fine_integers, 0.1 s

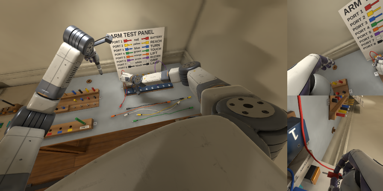R 713 -179 105, 82 -28 -50, 34 94 4, 2, tips 18 34 107, 19 57 108, 7 45 63, -10 43 56, -22 42 51. L 625 -13 356, 0 0 -100, -100 0 0, 96, tips 15 12 123, 21 -106 124, 4 -106 125, -13 -107 122, -28 -104 102. Base. Camera 112 -33 741, 48 -25 -84, -46 -89 0
71277,-17907,10487,3902,20601,-1663,207,1819,3374,10656,1886,5694,10803,653,4469,6326,-988,4319,5616,-2178,4186,5126,62486,-1329,35565,-22214,22212,0,9600,1507,1197,12309,2110,-10564,12424,402,-10617,12530,-1255,-10692,12153,-2814,-10436,10223,0,0,0

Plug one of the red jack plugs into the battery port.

71319,-17830,10387,3993,20587,-1716,33,1865,3698,10524,1869,5462,10665,654,4473,6582,-988,4219,5816,-2094,4113,5307,62486,-1310,35558,-22216,22213,0,9600,1504,1197,12309,2111,-10564,12424,402,-10617,12530,-1256,-10692,12153,-2815,-10435,10223,4,15,1
